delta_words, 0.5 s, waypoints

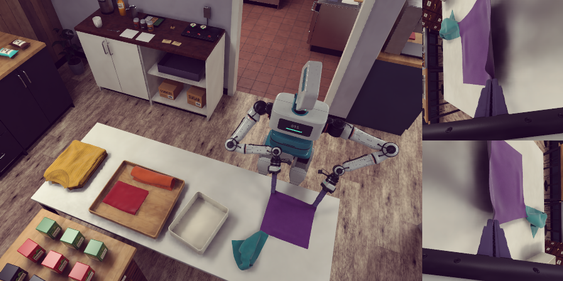R 391 1660 951, -8 70 -71, -43 -67 -60, 2. L 639 1662 853, -49 68 -55, 17 69 70, 2. Base. Camera 1721, 0 77 64, 100 1 0

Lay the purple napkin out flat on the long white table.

R right 14 down 28 away 35 tipaway 1 ccw 1 tipright 4 close 1 L right 14 down 28 away 36 tipaway 3 tipleft 2 close 2 B500500500
